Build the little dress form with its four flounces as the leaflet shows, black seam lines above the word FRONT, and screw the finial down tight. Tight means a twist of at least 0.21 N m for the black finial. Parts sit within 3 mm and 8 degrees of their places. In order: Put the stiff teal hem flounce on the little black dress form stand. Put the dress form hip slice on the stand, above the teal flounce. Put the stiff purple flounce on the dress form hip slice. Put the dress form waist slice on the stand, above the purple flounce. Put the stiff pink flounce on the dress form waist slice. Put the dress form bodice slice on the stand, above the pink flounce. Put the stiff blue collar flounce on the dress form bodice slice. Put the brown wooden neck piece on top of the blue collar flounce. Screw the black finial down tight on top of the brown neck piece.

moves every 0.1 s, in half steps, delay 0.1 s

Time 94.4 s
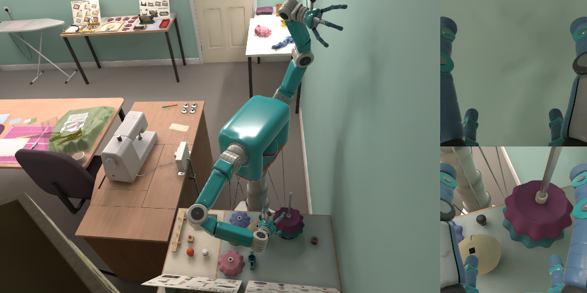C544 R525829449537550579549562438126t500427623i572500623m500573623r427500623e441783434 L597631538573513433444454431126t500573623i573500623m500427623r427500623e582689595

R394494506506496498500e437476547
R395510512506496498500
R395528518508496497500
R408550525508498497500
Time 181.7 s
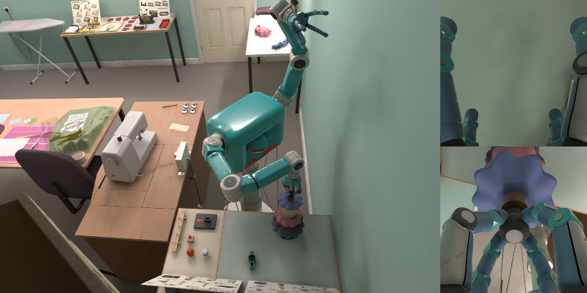C544 R554798469501600500427501568022t500482622i519500622m500518622r483500622e485758448 L576631531551513415427454449126t500573623i573500623m500427623r427500623e577689589

R498502500500610502500i471502482r531501479
R498502498500610500500i471502482r531502479
R498502498500610500500i471502482r531502479
R496502500500610500500i471502482r531502479e496490500
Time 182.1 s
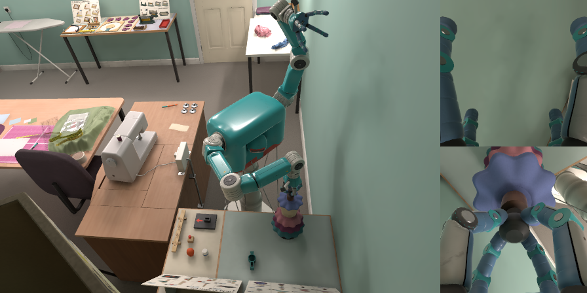C544 R554798469500600500488500599022t500482622i519500622m500518622r483500622e485756448 L577631530551513415427454449126t500573623i573500623m500427623r427500623e577689589

R496502500502612500500i471502482r531502479
R496502500502612500500i471502482r531502479
R496502500500610500500i471502482r531502479
R496502500500610500500i471502482r531502479e498486502
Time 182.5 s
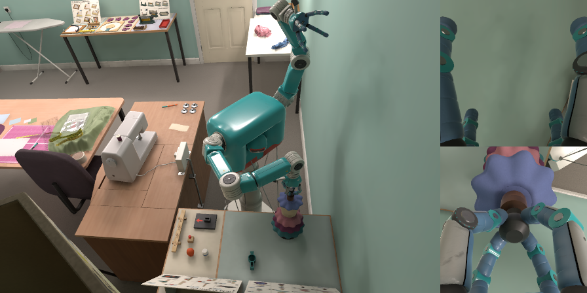C544 R553798469501600500571500571022t500482622i519500622m500518622r483500622e484754448 L577631530551513415427454449126t500573623i573500623m500427623r427500623e578688589

R496504502500610500500i471502482r531502479
R496504502502610500500i471502482r531502479
R496502502502610500500i471502483r531502479
R496502502502610500500i471502483m501466475r531502479
